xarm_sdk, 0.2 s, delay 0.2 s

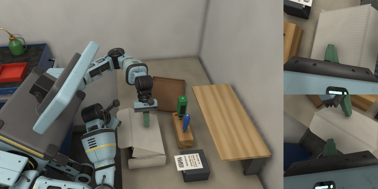R 380 119 940, 29 50 -82, 87 -50 0, 0. L 510 171 895, 14 -48 -87, -96 -27 -1, 0. Base. Camera 621 -578 1788, -13 73 -68, 99 16 -2
right.set_servo_cartesian([380.0, 118.7, 939.6, -180.0, -35.0, 60.1])
right.set_gripper_position(0)
left.set_servo_cartesian([510.1, 170.8, 894.9, -179.6, -30.1, -74.8])
left.set_gripper_position(0)
base.move(0.0, 0.0, 0.0)

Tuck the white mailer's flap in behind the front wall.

right.set_servo_cartesian([386.0, 120.7, 921.4, -180.0, -34.9, 59.4])
right.set_gripper_position(2)
left.set_servo_cartesian([509.7, 170.4, 894.4, -179.7, -30.1, -74.8])
base.move(-0.1, -0.1, 0.0)
